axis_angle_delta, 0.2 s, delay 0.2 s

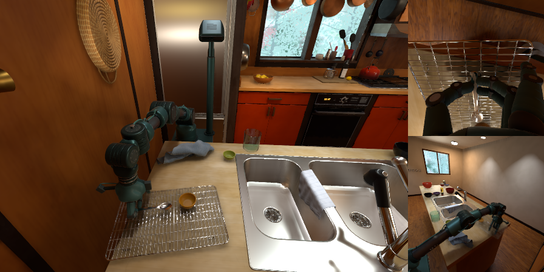R 793 -67 963, 4 -1 -100, -98 -21 -4, 3, tips 0 -13 128, 35 88 141, 12 8 130, -12 8 130, -35 89 140. Camera 1212 213 1552, -85 -5 -52, -7 100 0

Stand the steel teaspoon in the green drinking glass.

position: 0.0 0.0 2.5; rotation: 0.11 -0.99 0.02 1.9; gripper: 0.1; thumb: 0.0 0.2 -0.2; index: 0.0 -0.1 0.1; middle: 0.0 -0.3 -0.1; ring: 0.0 -0.1 -0.1; little: 0.0 -0.4 0.2
